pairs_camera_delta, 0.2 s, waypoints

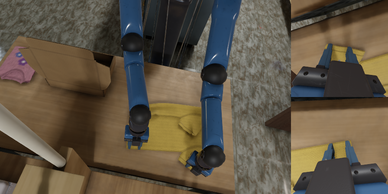R -49 212 874, -13 66 74, -99 -9 -9, 32. L 208 310 871, -10 49 87, -79 -56 23, 39. Base. Camera 901, 10 -49 -87

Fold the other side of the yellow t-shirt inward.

R: position x=+0 y=+1 z=+0 rotation rx=+0.0 ry=+0.1 rz=+0.0 | L: position x=+0 y=+2 z=+2 rotation rx=+0.1 ry=+0.0 rz=+0.0 | base forward=+0 left=+0 turn_left=+0.0
